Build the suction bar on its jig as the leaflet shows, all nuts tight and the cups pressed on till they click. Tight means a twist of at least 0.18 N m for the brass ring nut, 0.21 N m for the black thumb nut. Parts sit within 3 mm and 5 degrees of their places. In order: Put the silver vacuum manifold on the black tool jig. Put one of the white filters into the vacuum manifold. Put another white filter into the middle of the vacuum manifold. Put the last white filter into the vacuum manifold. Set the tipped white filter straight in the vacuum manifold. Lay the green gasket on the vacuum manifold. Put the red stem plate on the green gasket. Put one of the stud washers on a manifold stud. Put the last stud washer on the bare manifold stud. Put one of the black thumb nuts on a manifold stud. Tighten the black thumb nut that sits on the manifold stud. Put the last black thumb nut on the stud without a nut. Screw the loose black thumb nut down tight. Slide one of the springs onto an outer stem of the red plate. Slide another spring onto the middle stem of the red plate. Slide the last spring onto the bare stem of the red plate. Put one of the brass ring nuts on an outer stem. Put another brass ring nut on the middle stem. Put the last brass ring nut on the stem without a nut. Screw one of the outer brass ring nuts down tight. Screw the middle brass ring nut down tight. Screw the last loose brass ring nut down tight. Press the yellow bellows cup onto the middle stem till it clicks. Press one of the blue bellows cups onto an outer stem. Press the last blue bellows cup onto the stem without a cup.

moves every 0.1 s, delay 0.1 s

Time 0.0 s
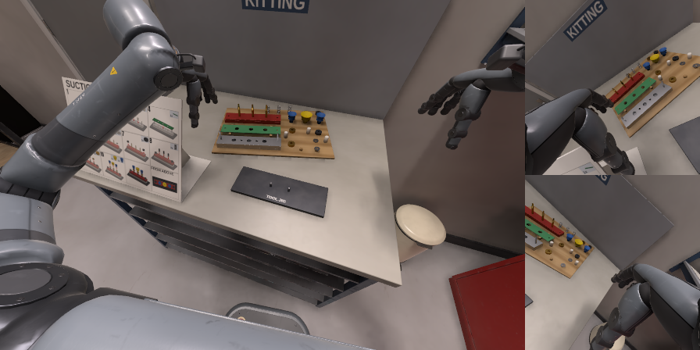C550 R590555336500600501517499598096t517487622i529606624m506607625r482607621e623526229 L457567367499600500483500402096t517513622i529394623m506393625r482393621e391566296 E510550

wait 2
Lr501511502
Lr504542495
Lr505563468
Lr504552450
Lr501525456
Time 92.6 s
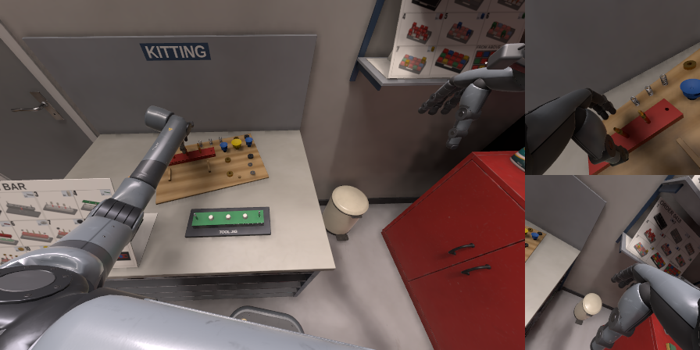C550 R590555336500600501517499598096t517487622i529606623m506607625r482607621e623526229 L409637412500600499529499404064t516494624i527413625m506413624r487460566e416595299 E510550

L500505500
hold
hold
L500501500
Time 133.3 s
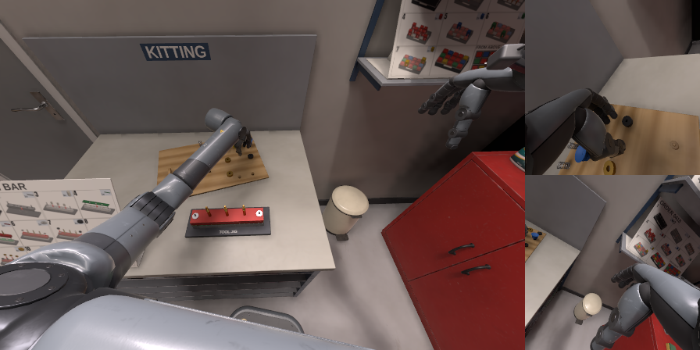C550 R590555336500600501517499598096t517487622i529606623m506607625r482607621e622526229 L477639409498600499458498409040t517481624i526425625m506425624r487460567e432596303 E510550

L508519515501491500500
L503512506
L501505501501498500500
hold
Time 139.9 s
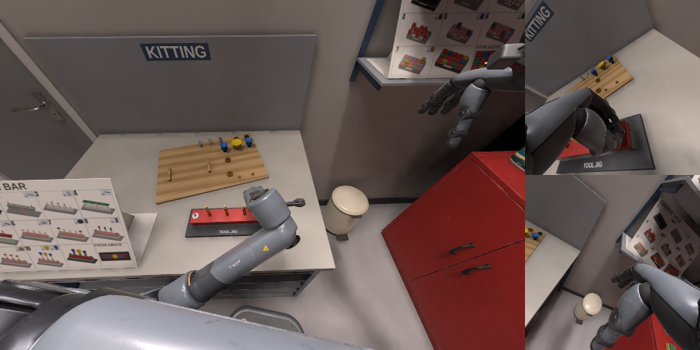C550 R590555336500600501517499598096t517487622i529606623m506607625r482607621e623526229 L495638332499600501536501407018t517470623i525436624m506436624r486458556e437621258 E510550

L499501501
L498501500
hold
L500500499
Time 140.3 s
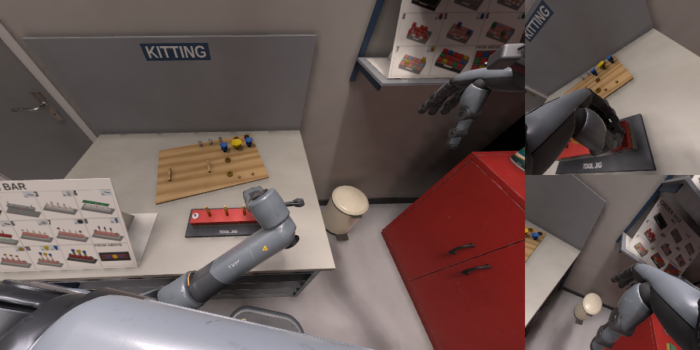C550 R590555336500600501517499598096t517487622i529606623m506607625r482607621e622526229 L495639332499600501536501407018t517470623i525436624m506436624r486458556e436621257 E510550

L500501499
L500503500
hold
hold
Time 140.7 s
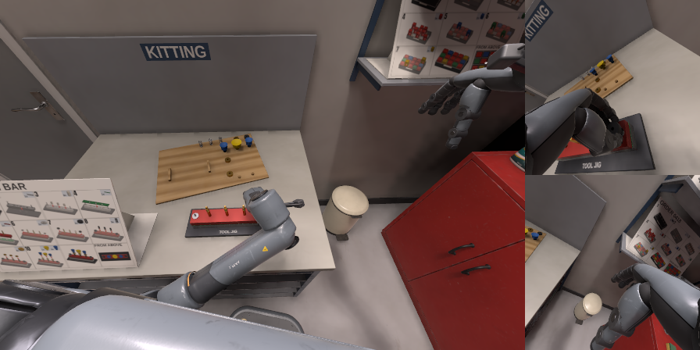C550 R590555336500600501517499598096t517487622i529606623m506607625r482607621e623526229 L495640332499600501536501407018t517470623i525436624m506436624r486458556e436621257 E510550

hold
L500503500
L500505500499504500500
L500504500499523500500
L500502499500544500500e450489505
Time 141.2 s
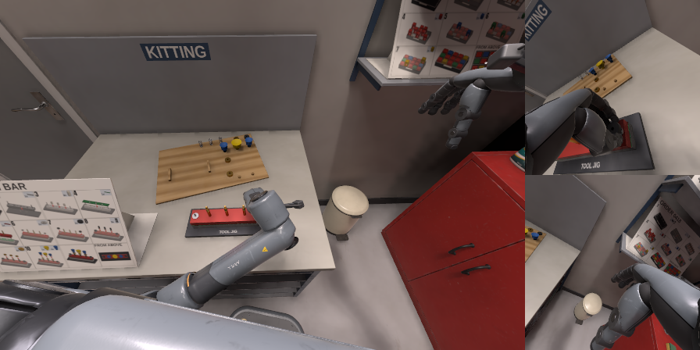C550 R590555336500600501517499598096t517487622i529606623m506607625r482607621e622526229 L495641332499600500534501406018t517470623i525436624m506436624r486458556e435621257 E510550

L500501499500554500500
L500501499500556500500
L501501499500556499500
L501501498499556499500
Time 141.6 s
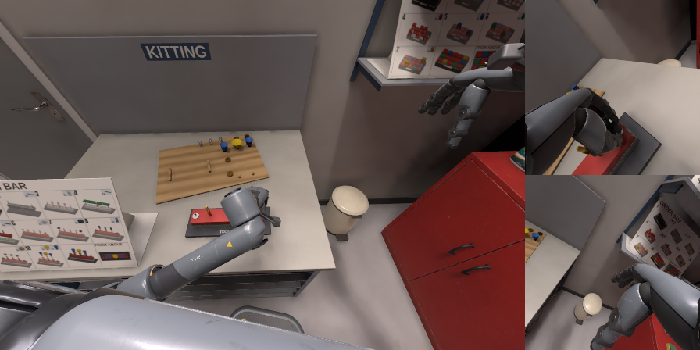C550 R590555336500600501517499598096t517487622i529606623m506607625r482607621e623526229 L495641332498600501463500407018t517470623i525436624m506436624r486458556e414615261 E510550

L501500498499556500500t502476491i499512496
L501500498499557500500
L501500498499556499500
L501500498499555499500t504475491m500512495
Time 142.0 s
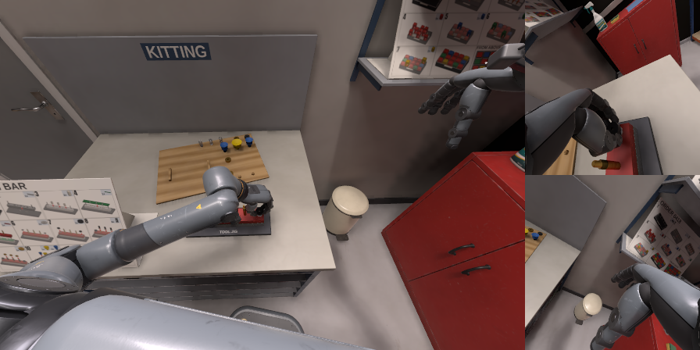C550 R590555336500600501517499598096t517487622i529606623m506607625r482607621e623526229 L495641332498600501406498466018t516471623i525436624m506436624r486458556e398598276 E510550

L501500498499555500500t504474490i499512496e517482541
L501500498499556500500t504473490m500512495
L502500497498556500500
L502500497498556500500
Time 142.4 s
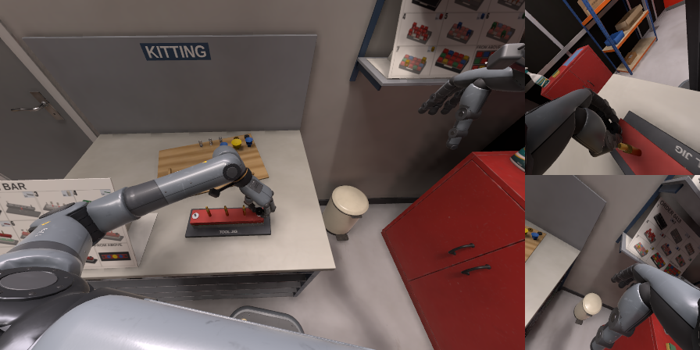C550 R590555336500600501517499598096t517487622i529606623m506607625r482607621e623526229 L494641332499600502411498546018t516471623i525437624m506437624r486458556e403588294 E510550

L502500497499556500500
L502500497499556500500t502480493i499509497m500508497
L502500497499556501500t500493498i500503499m500503499e540480529
L502500497500552501500t499500500i500499500m500499500e534466530
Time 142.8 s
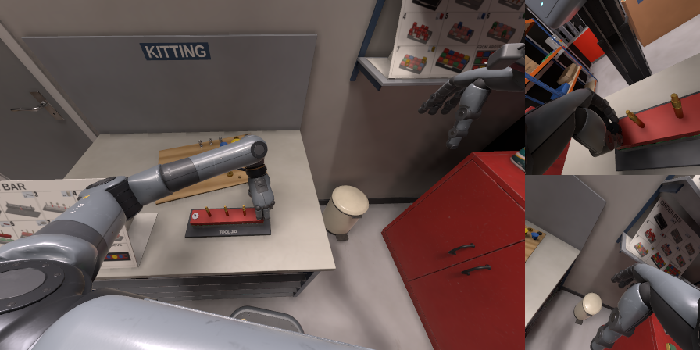C550 R590555336500600501517499598096t517487622i529606623m506607625r482607621e623526229 L494641332500600501474499597018t517472623i525437624m506437623r486458556e419585308 E510550

L502500498500532501500t499500500i500498500m500498500e520474519
Lt499501500i500498500m500497500
Lt499501500i500498500m500497500
Lt499504499i500495500m500495500r500501502
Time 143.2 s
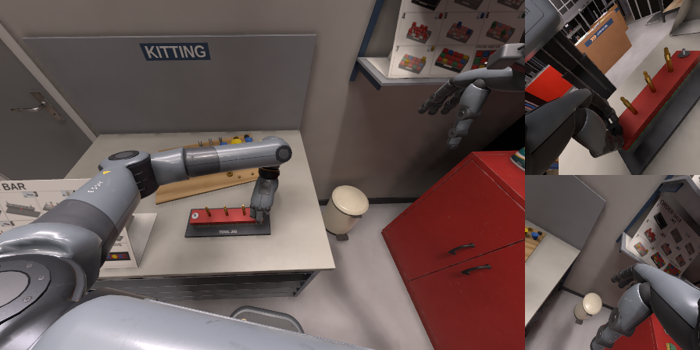C550 R590555336500600501517499598096t517487622i529606623m506607625r482607621e622526229 L494641332499600500523500597023t517475624i525434624m506436623r486458556e428575316 E510550

Lm500495501r500501505
L500501499m500496501r500500506
Lt500500501i500499501r500501506
Li500499501r500501505
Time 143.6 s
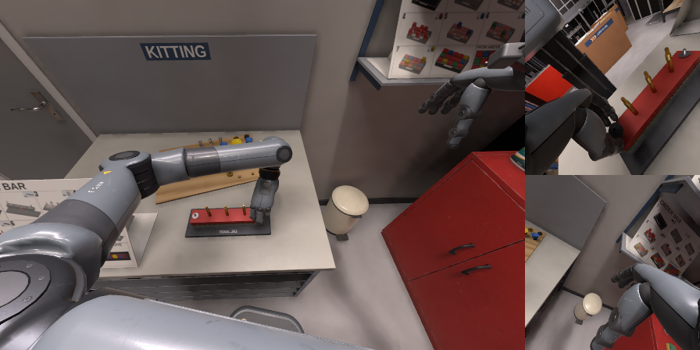C550 R590555336500600501517499598096t517487622i529606623m506607625r482607621e623526229 L494641332499600500523500597031t516478623i526430624m506430624r487459561e428575316 E510550

L499499501500499500500m500499500r500501504
L497498502500498500500
L497499502500486500500
L498500500500466500500
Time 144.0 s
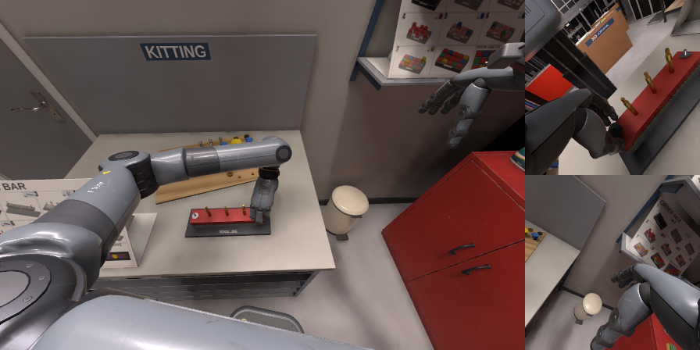C550 R590555336500600501517499598096t517487622i529606623m506607625r482607621e623526229 L494641332499600500521500598032t516478624i526429625m506429624r487460566e428575316 E510550

L499499499500452500500e465502486
L499499499500448500500
L500499499501448499500
L500500499501448499500
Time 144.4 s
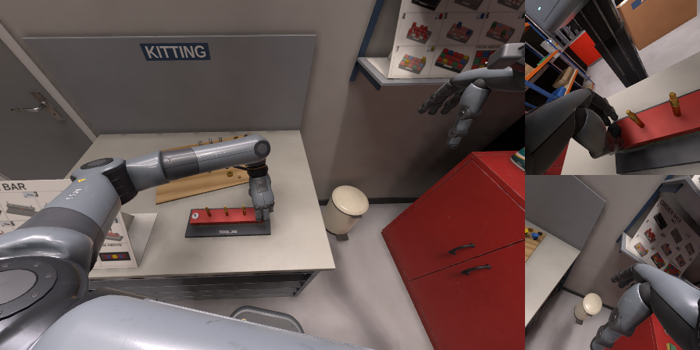C550 R590555336499600501517499598096t517487622i529606623m506607625r482607621e623526229 L493641332498600500460499592032t516478624i526429625m506429624r487459566e415576311 E510550

L501500499500448499500
L501500499500448500500
L501500500500448500500
L501500500501449499500
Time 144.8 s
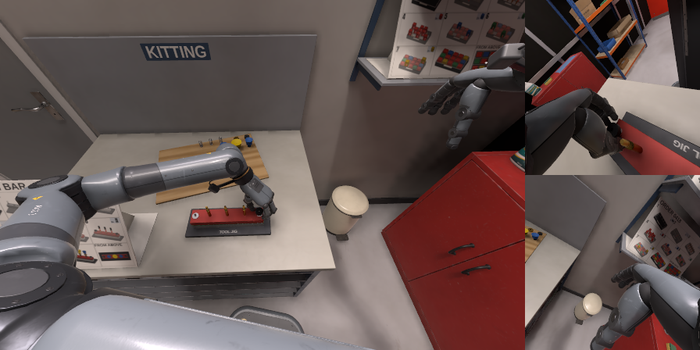C550 R590555336499600501517499598096t517487622i529606623m506607625r482607621e623526229 L493641332498600500407498536032t516478624i526429625m506429624r487459566e398576299 E510550

L501499499501450499500
L501499499501450499500
L502499500502450499500
L501500501502449500500
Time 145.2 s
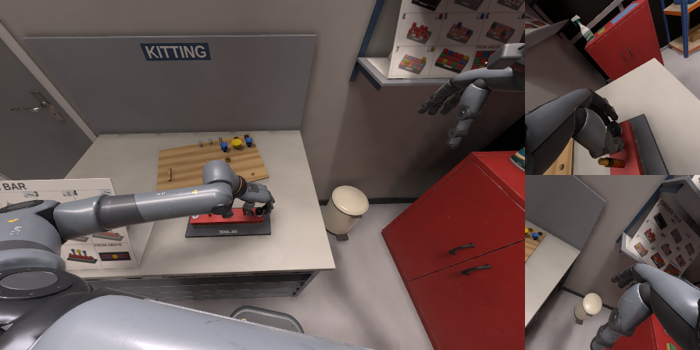C550 R590555336500600501517499598096t517487622i529606623m506607625r482607621e623526229 L494641332498600499407498462032t516477624i526429625m506429624r487459566e391582287 E510550

L501499502501448500500
L501500501501447500500
L501500501501447501500
L500500501501447501500
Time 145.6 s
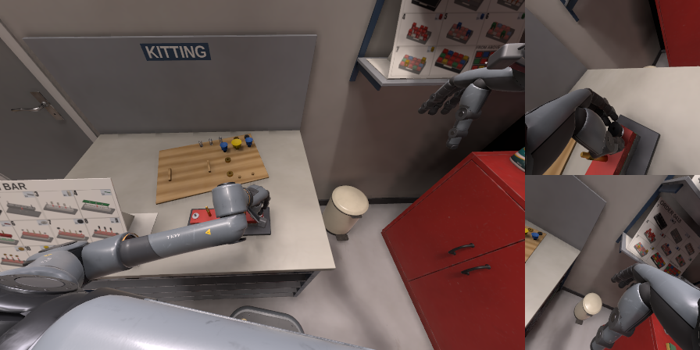C550 R590555336500600501517499598096t517487622i529606623m506607625r482607621e623526230 L494641332500600499460499409032t516477624i526429625m506429624r487459566e401602275 E510550

L500500501501447501500t500494500i499506500m500504500
L500500501501447501500t500493500m500505500
L501499500501456501500i499506499m500505500
L501499500500478502500t501496499i500502499m500501500
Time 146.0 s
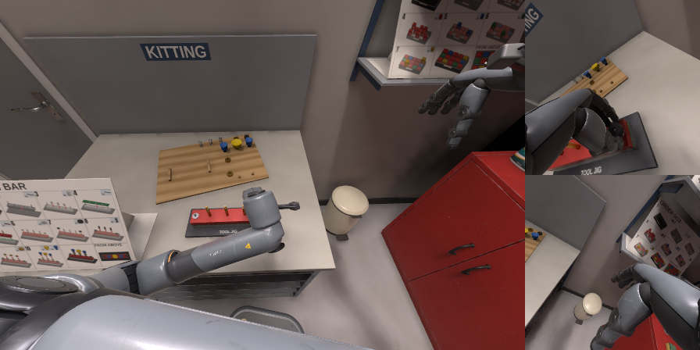C550 R590555336500600501517499598096t517487622i529606623m506607625r482607621e623526230 L494641333501600500537500407026t515476624i525433625m506432625r487459566e424616271 E510550

L500500500500504501500t502490497i500504499m500502499r500500499e496497505
L499499501500530500500t502488497i500505499m500503499r500500497e464489506
L499499500500548500500t502485496i500506499m500504498
L499499500501554500500t502480494i499508498m500506498r500500497e441472506
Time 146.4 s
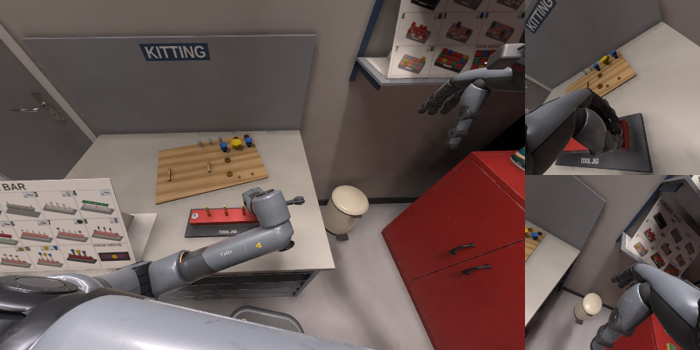C550 R590555336499600501517499598096t517487622i529606623m506607625r482607621e622526229 L494641332500600500536500407020t517473624i525436624m506435624r487459565e424616272 E510550

L499498499501555500500t501479493m500506497r500500497
L499498500500555500500t500481494
L499498500500556500500t500483495m500506498r500500497
L499498499500556499500t500484495e465448526
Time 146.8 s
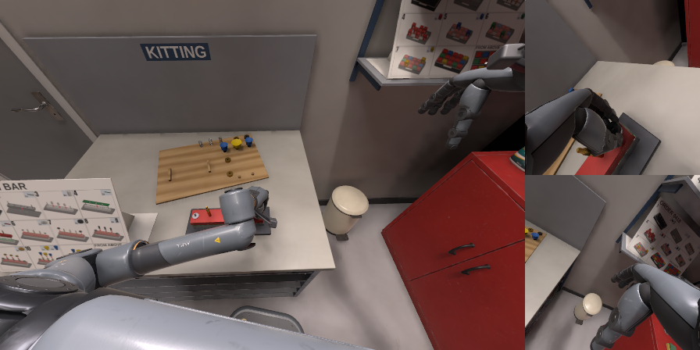C550 R590555336499600501517499598096t517487622i529606623m506607625r482607621e622526229 L494641332498600500448499415018t517470623i525436625m506435624r487459561e397598277 E510550

L499498499499555499500t500485495i499507497m500506498r500499497
L499498499499552499500t500486496m500506498
L499499499499550499500t501487497i500507498m500506498r500499498
L499498500499550500500t501486496r500499498
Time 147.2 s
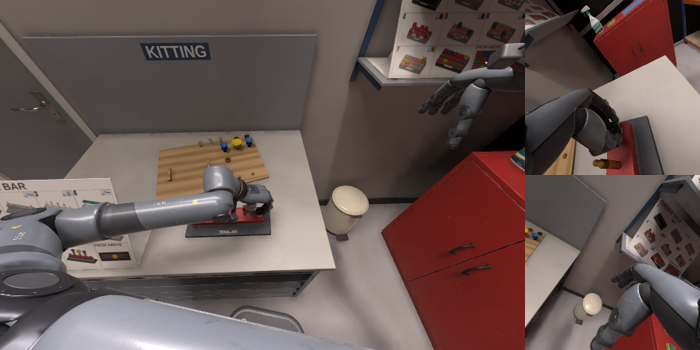C550 R590555336500600501517499598096t517487622i529606623m506607625r482607621e623526229 L494641331498600500405498469018t516470623i525436624m506434624r487459558e391581288 E510550

L500498500499550500500t501484495i499508498m500508497
L500498499499552499500t501485495m500507497r500499499
L500498499499555499500t501486496
L500498499499556499500t501487496i500506498m500506498
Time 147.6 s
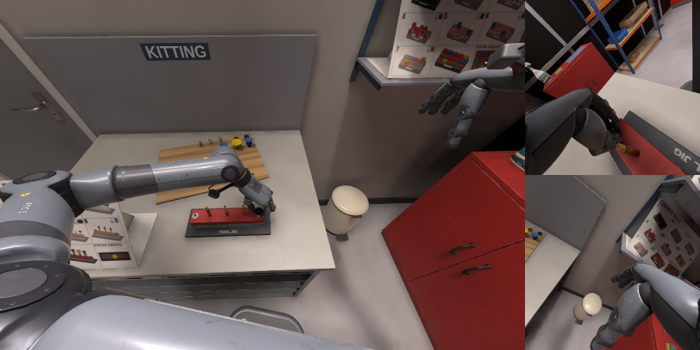C550 R590555336500600501517499598096t517487622i529606623m506607625r482607621e622526229 L493641332498600501409498541018t516470623i525437624m506434624r486457556e399573301 E510550

L500498499499555500500
L501498499500555500500
L501498499500555501500
L501498499500555501500
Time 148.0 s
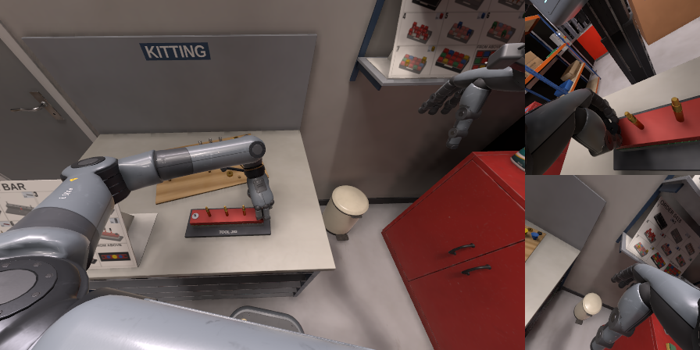C550 R590555336500600501517499598096t517487622i529606623m506607625r482607621e622526229 L493641332500600501469500595018t515471623i525437624m506434624r486457556e416574312 E510550

L501498498500555501500t501488497i500505499m500504499e538482518
L502498498500555500500t500495499i500502500m500502500e537463521
L501499499500552501500t499500500i500499500m500499500e531464516
L500499499500534501500t499501500m500499500
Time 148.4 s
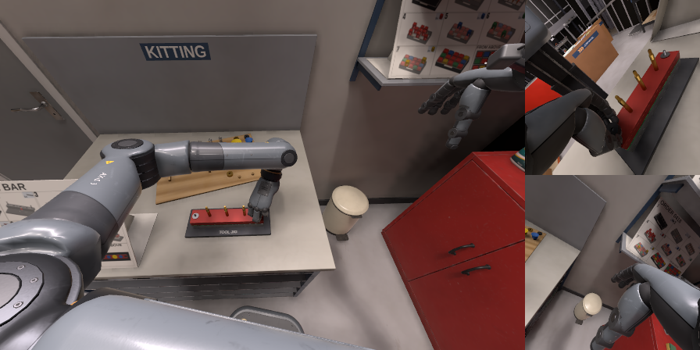C550 R590555336500600501517499598096t517487622i529606623m506607625r482607621e623526229 L494641332500600500549500587019t516472623i525437624m506435624r486457556e433567320 E510550

Lt499501500i500498500m500498500
Lt500502500i500498500m500497500
L499500499t500503500i500496500m500496500
Lm500498500
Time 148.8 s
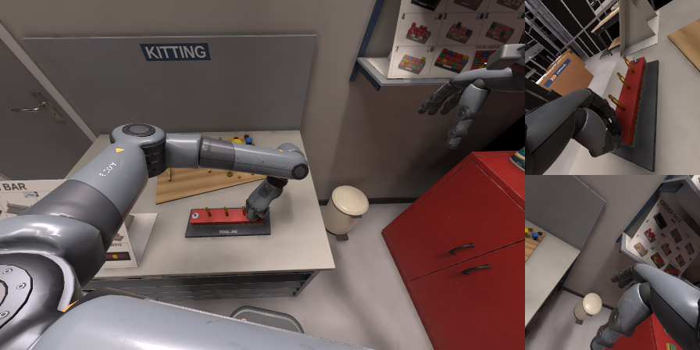C550 R590555336500600501517499598096t517487622i529606623m506607625r482607621e622526229 L493641333499600500572501569024t516474624i525435624m506432624r486457556e437563322 E510550

Lt499502499
hold
L500500500500499500500t500501500i500499500r500502504
L499500500500495500500t501501500i500498500m500499500r500503506
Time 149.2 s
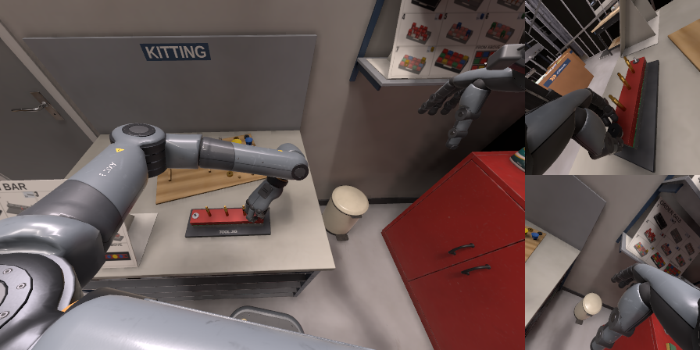C550 R590555336500600501517499598096t517487622i529606623m506607625r482607621e622526229 L493641333499600500572501569029t515477623i525431624m506430624r486457556e437563322 E510550

L499499500500477500500r500502507e491499499
L499499499501458500500t501500500r500501506
L499499499501449500500r500500504
L499500499500447500500r500500503e466502491
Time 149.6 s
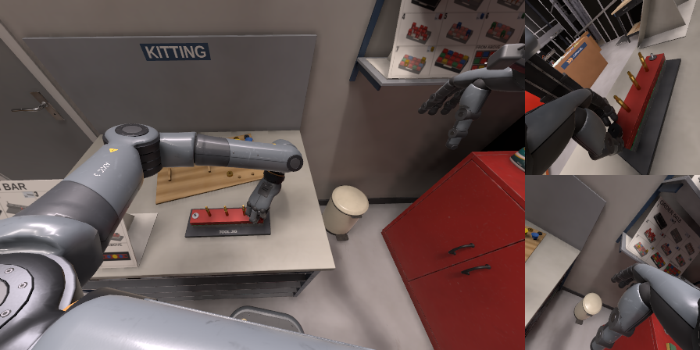C550 R590555336499600501517499598096t517487622i529606623m506607625r482607621e622526229 L493641332499600501545500589031t516478623i526430624m506430624r487460564e433563321 E510550

L499500500500446499500
L500499500500446499500e458498485
L500499499500446499500
L500499499500446499500e458492480
